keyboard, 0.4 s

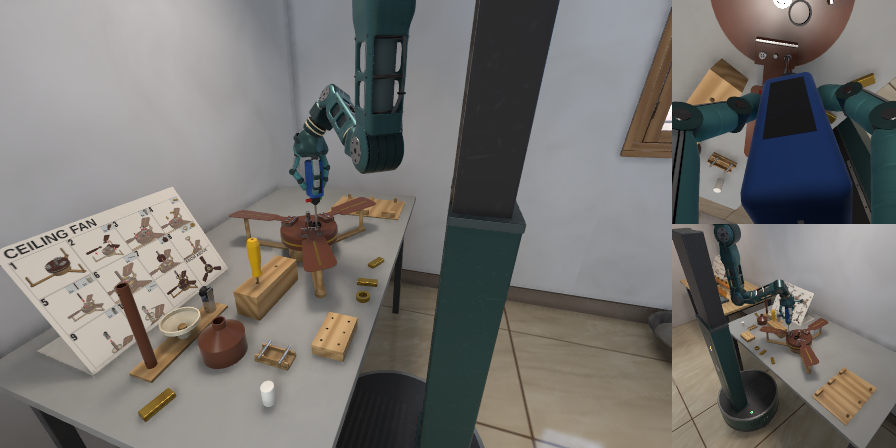R -75 268 864, 0 100 0, 98 0 -19, 38, tips 0 -24 151, 31 18 153, -20 11 157. Base. Camera 1249, -1 41 91, 100 3 0

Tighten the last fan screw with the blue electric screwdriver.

> a20 r19 s3 x15
